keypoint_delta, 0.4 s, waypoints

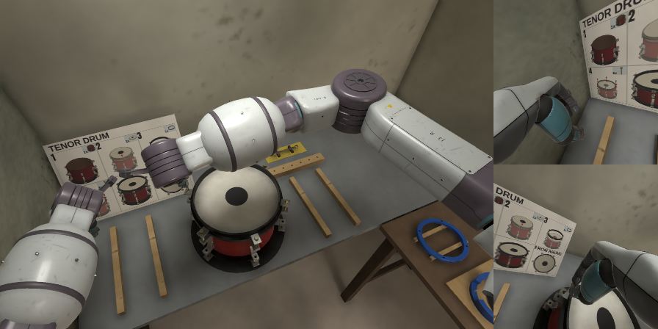R -180 630 506, 0 100 7, 2 -7 100, 0, tips 21 44 153, 24 71 155, 8 55 83. L -476 734 396, 0 100 0, 95 0 -31, 32, tips 22 -32 153, 30 -84 155, 6 -84 154. Base. Camera 877, 0 75 66, 100 0 0

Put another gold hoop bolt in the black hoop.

R497507500501499495501499504t501503499i500497499m500500500 L500500500496500501505500498t500500500i500499500m500500500 B500500500
